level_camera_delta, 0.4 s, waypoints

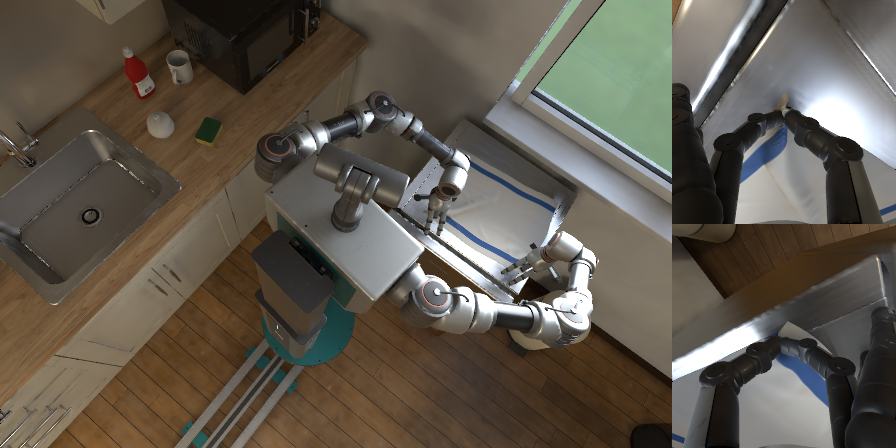R 832 1437 429, 0 100 0, -88 0 -48, 0, tips 0 -9 142, 23 85 142, 0 1 141, -23 85 142. L 497 1433 635, 1 100 0, 2 0 100, 0, tips 0 9 145, 23 -89 140, 0 -7 146, -23 -89 140. Base. Camera 1454, 9 93 37, 99 -10 0

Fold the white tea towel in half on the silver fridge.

R496468493500500500500t500524486i500500500m500470479r500500500 L496469493500500500500t500469480i500501500m500543467r500507504 B500500500
